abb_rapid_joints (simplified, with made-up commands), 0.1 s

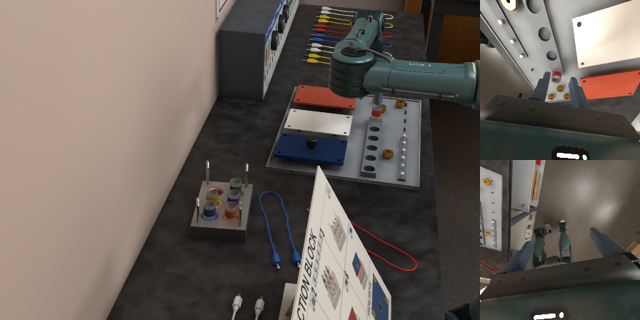R joints 107 40 -70 106 -67 115 -107, 383 -165 327, 0 0 -100, 0 -100 0, 110. L joints 87 59 -89 99 93 -77 158, 491 269 101, 10 -20 -97, 87 49 0, 37. Torso joints 406. Base. Camera -882 1143 889, 79 -31 -52, -35 -94 2
T_ROB_R: MoveAbsJ [107.1,40.5,-70.2,105.7,-67.1,115.1,-107.2], v10, fine, tool0;
T_ROB_R: g_MoveTo 110.0;
T_ROB_L: MoveAbsJ [87.1,59.4,-89.2,99.1,93.3,-76.6,158.2], v10, fine, tool0;
T_ROB_L: g_MoveTo 37.1;
Set_torso [406.0];
Set_base [0.0,0.0,0.0];

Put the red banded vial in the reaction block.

T_ROB_R: MoveAbsJ [107.2,40.4,-70.2,105.7,-67.1,115.1,-107.2], v10, fine, tool0;
T_ROB_L: MoveAbsJ [87.3,55.4,-88.9,97.3,93.0,-77.8,158.5], v200, fine, tool0;
